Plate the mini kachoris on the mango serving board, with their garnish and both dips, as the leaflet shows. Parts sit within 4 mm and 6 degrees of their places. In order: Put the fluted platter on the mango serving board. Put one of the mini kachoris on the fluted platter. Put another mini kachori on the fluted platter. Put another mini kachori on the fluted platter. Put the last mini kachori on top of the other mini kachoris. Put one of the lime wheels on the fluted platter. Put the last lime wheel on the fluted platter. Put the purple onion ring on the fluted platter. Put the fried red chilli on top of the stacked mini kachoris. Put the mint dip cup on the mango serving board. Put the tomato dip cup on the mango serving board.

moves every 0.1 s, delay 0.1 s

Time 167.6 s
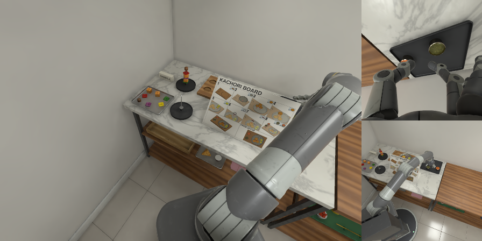C550 R681676408528594520442500581032t500471676i530624657m500527678r470625657e596579328

R504500485 B516500500
R504500484 B516500500
R504499485 B516500500
R504500485 B517500500
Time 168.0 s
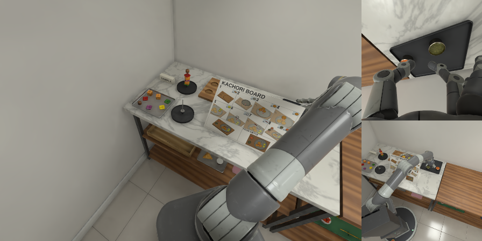C550 R682676402528594520442500581032t500471676i530624657m500527678r470625657e597575324

R504500484 B517500499
R505500485 B516500499
R505499485 B516500500
R504500485 B516500500
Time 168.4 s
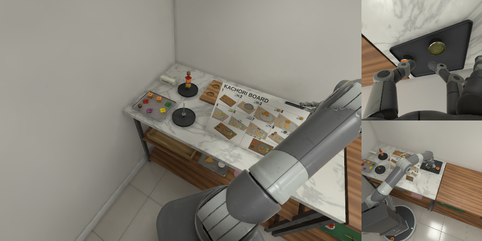C550 R685676395528594520442500581032t500471676i530624657m500527678r470625657e598573320

R503500486 B515500500
R504500486 B514500500
R504499486 B514500500
R503500487 B513500500
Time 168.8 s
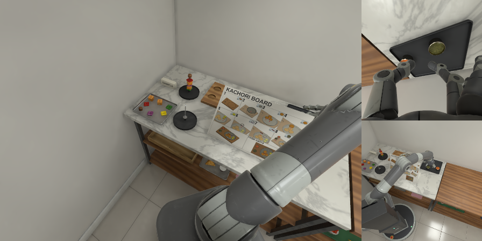C550 R686676389528594520442500581032t500471676i530624657m500527678r470625657e598570317

R503500489 B512500500
R503500489 B511500500
R503500490 B511500500
R503500492 B510500500
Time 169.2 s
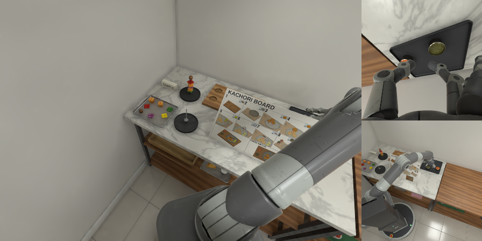C550 R688676384527594520442500581032t500471676i530624657m500527678r470625657e599569314

R502499493 B508500500
R501499493 B507500500
R501499494 B506500500
R501500496 B505500500
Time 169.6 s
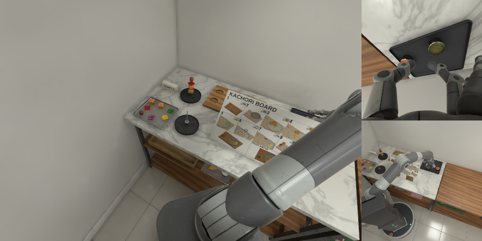C550 R689676380528594520442500581032t500471676i530624657m500527678r470625657e600568312

R501500497
R501500497 B502500500
hold
hold
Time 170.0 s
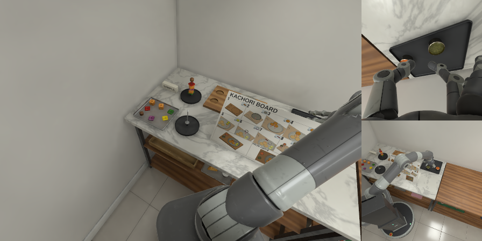C550 R689676379528594520442500581032t500471676i530624657m500527678r470625657e600568312

hold
hold
hold
R497501504499498501500t500496500m500504500
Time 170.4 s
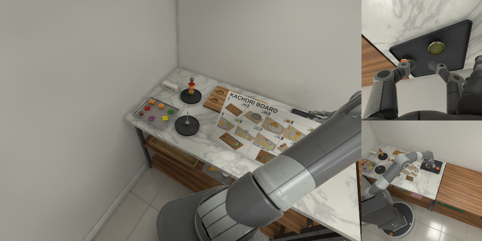C550 R689676379527594520442500581032t500471676i530624657m500527678r470625657e600568311

R495503508498496503500t500488500m500512500
R493510512495492506500t500483500m500518500
R492518515493489508500t500486500
R492522517492488508500
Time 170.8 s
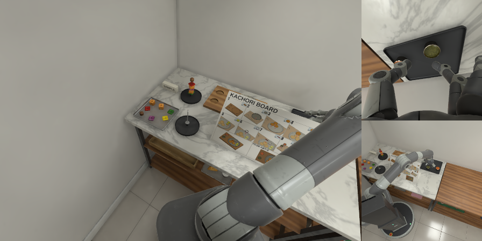C550 R687679383519597517434500575058t500459676i530624657m500540678r470625657e602572314

R491520516492488508500
R492515512495492505500
R495511508498496502500
R497506504499499501500
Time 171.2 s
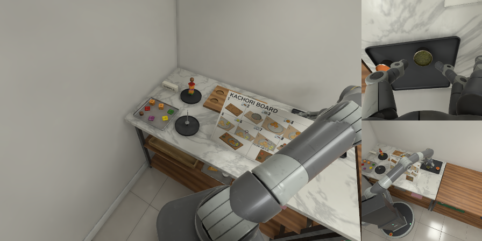C550 R683688389508599510424500565068t500454676i530624657m500545678r470625657e605587322

R498503502
R499502501
hold
hold
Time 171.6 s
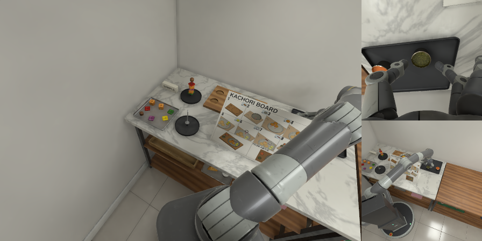C550 R682689390507599509424500565068t500454676i530624657m500545678r470625657e605590323

R500505500
R500511500
R499514500
R499513500
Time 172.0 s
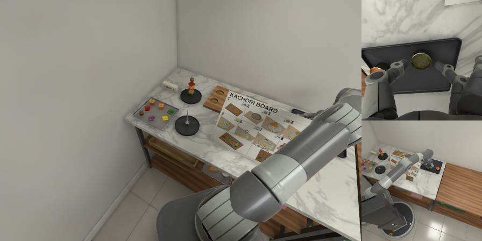C550 R682692390507599509424500565068t500454676i530624657m500545678r470625657e605591324

R500510500
R500506500
R500503500
R500502500
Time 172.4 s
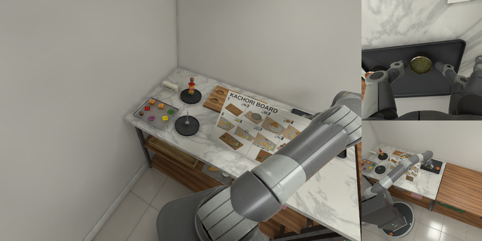C550 R682696390507599509424500565068t500454676i530624657m500545678r470625657e606593324

hold
hold
hold
Rt500505500m500495500
hold
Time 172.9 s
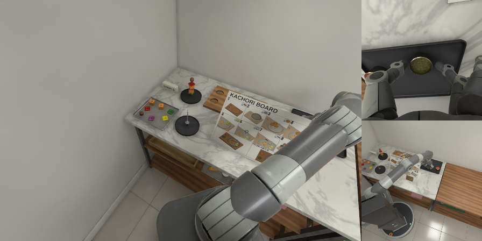C550 R682697390508599509424500565068t500454676i530624657m500545678r470625657e606594324

Rt500505500m500495500
Rt500505500m500495500
Rt500505500m500495500
Rt500505500m500495500
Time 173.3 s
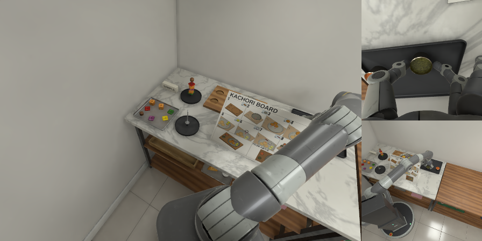C550 R682697390508599509424500565056t500459676i530624657m500539678r470625657e606594324

Rt500505500m500494500
Rt500502499m500497499
Rt500504499i500497503m500493498r500498502
Rt500507498i500493506m500488497r500494505
Rt500508498i500493506m500488497r500492507
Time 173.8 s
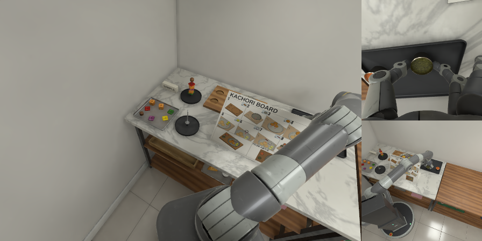C550 R682697390507599509424500565051t500461676i530623658m500536678r470624658e606594324

Rt500509498i500492506m500488497r500492506
Ri500492506r500492506
Ri500492506r500492506
Ri500492505m500488497r500492505
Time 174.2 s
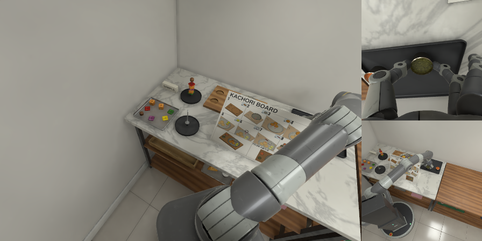C550 R682697390508599509424500565050t500462676i530613666m500535678r470614666e606594324

Ri500492505r500492505
Ri500492505r500494504
R499495500i500492505r500493504
R499488500
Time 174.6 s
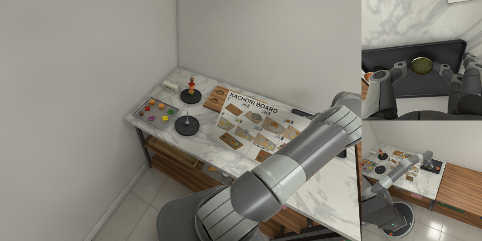C550 R682697390507599509424500565050t500462676i530604672m500535678r470605672e606594324

R499478501r500498501
R497470503r500498501
R490467511500499500500
R480467523500498500500
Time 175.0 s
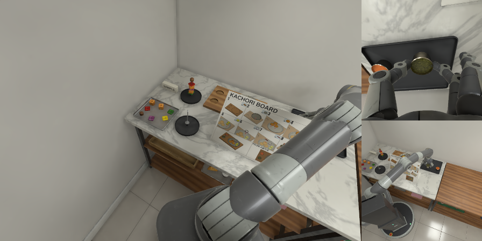C550 R681686391508599509424500565050t500462676i530599675m500535678r470601674e604589324

R471470534500498500500
R465475541499498500500r500498501
R462480543499497500500
R459485543500497500500
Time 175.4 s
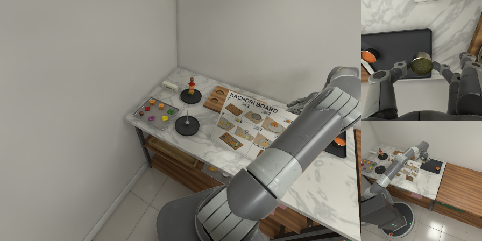C550 R668674407508599509421500562050t500462676i530599675m500535678r470599675e597582330

R457487542500497500500
R455490539500497500500
R452494537500497501500
R449497533500497501500
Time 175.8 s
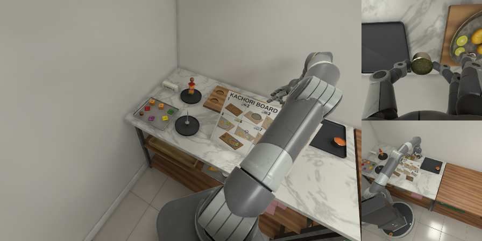C550 R648669425507599509419500558050t500462676i530599675m500535678r470598675e588581339

R446500529500496500500
R444503526501496500500
R443505523501497500500
R443507521500497500500
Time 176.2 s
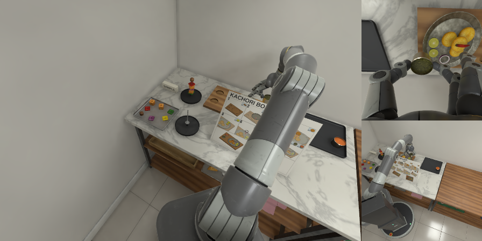C550 R624670438506599510416500554050t500462676i530599675m500535678r470598675e578577345

R443507521500496500500
R443508520500496501500e480498510
R443508520500497501500e480500511
R443508520500497500500e477502512
